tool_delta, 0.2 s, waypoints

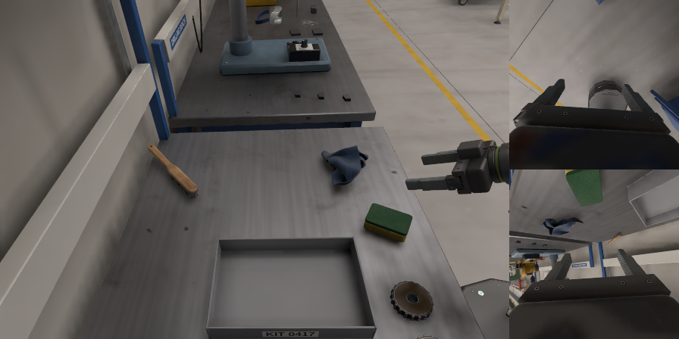R 309 460 518, -69 52 50, -61 -5 -79, 88. L 596 588 -89, 0 100 0, -69 0 72, 110. Camera 1547, -3 65 76, 100 5 0

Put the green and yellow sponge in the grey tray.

R510498481495494491500 L499500500500500500500
